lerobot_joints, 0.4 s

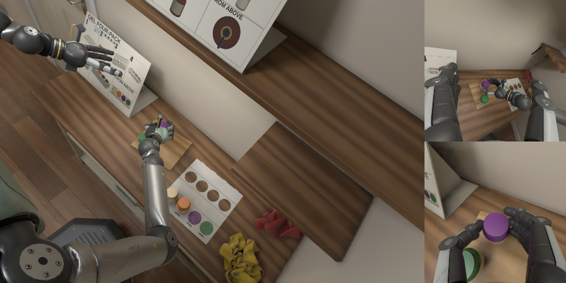R joints 37 17 -73 80 -3 -33 140, 631 96 101, 66 47 -59, 59 -80 1, 42, tips 0 -29 144, 23 24 145, 0 30 147, -23 33 147. L joints 82 91 -93 138 -19 -17 -152, 530 236 410, 75 -47 -46, -28 -86 43, 126, tips 0 76 145, 23 -74 147, 0 -74 147, -23 -74 147. Torso joints 881. Base. Camera 214 -388 1105, 46 24 -86, 69 -70 17
{"right_j1.pos": 36.8, "right_j2.pos": 16.7, "right_j3.pos": -72.5, "right_j4.pos": 79.5, "right_j5.pos": -2.8, "right_j6.pos": -33.0, "right_j7.pos": 140.0, "right_grip.pos": 33, "right_thumb_x.pos": 0.0, "right_thumb_y.pos": -28.8, "right_thumb_z.pos": 144.0, "right_index_x.pos": 23.0, "right_index_y.pos": 23.5, "right_index_z.pos": 145.2, "right_middle_x.pos": 0.0, "right_middle_y.pos": 30.5, "right_middle_z.pos": 146.6, "right_ring_x.pos": -23.0, "right_ring_y.pos": 32.6, "right_ring_z.pos": 146.7, "left_j1.pos": 82.5, "left_j2.pos": 90.7, "left_j3.pos": -93.0, "left_j4.pos": 138.0, "left_j5.pos": -19.1, "left_j6.pos": -16.7, "left_j7.pos": -151.8, "left_grip.pos": 100, "left_thumb_x.pos": 0.0, "left_thumb_y.pos": 75.7, "left_thumb_z.pos": 144.9, "left_index_x.pos": 23.0, "left_index_y.pos": -74.1, "left_index_z.pos": 146.5, "left_middle_x.pos": 0.0, "left_middle_y.pos": -74.1, "left_middle_z.pos": 146.5, "left_ring_x.pos": -23.0, "left_ring_y.pos": -74.1, "left_ring_z.pos": 146.5, "t1.pos": 881.2, "forward.pos": 0.0, "left.pos": 0.0, "turn_left.pos": 0.0}

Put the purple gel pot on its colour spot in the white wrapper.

{"right_j1.pos": 37.2, "right_j2.pos": 27.4, "right_j3.pos": -68.9, "right_j4.pos": 95.2, "right_j5.pos": -10.7, "right_j6.pos": -37.2, "right_j7.pos": 144.9, "right_grip.pos": 21, "right_thumb_x.pos": 0.0, "right_thumb_y.pos": -15.8, "right_thumb_z.pos": 141.0, "right_index_x.pos": 23.0, "right_index_y.pos": 21.8, "right_index_z.pos": 145.4, "right_middle_x.pos": 0.0, "right_middle_y.pos": 19.7, "right_middle_z.pos": 144.4, "right_ring_x.pos": -23.0, "right_ring_y.pos": 19.9, "right_ring_z.pos": 144.7, "left_j1.pos": 82.5, "left_j2.pos": 90.7, "left_j3.pos": -93.0, "left_j4.pos": 138.1, "left_j5.pos": -19.1, "left_j6.pos": -16.8, "left_j7.pos": -151.8, "left_grip.pos": 100, "left_thumb_x.pos": 0.0, "left_thumb_y.pos": 75.8, "left_thumb_z.pos": 144.9, "left_index_x.pos": 23.0, "left_index_y.pos": -74.1, "left_index_z.pos": 146.5, "left_middle_x.pos": 0.0, "left_middle_y.pos": -74.1, "left_middle_z.pos": 146.5, "left_ring_x.pos": -23.0, "left_ring_y.pos": -74.1, "left_ring_z.pos": 146.5, "t1.pos": 881.3, "forward.pos": -0.1, "left.pos": 0.0, "turn_left.pos": 0.0}
